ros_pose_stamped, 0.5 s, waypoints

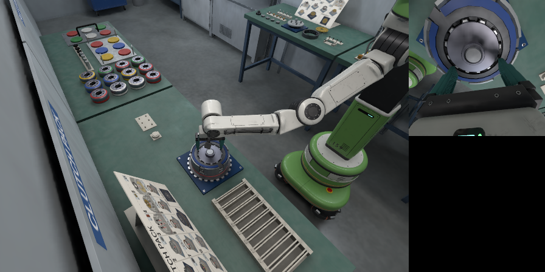R 907 -273 961, -5 -8 -100, 85 -53 0, 94. Base. Camera 1280 207 1721, -38 -54 -75, -82 58 1
pose: {position: {x: 0.9066, y: -0.2732, z: 0.9611}, orientation: {x: 0.874, y: 0.484, z: -0.039, w: 0.024}}
gripper: {position: 0.0938}
base: {forward: 0.0000, left: 0.0000, turn_left: 0.000}

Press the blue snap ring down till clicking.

pose: {position: {x: 0.9061, y: -0.2725, z: 0.9511}, orientation: {x: 0.874, y: 0.484, z: -0.037, w: 0.022}}
gripper: {position: 0.0936}
base: {forward: 0.0001, left: -0.0001, turn_left: -0.001}
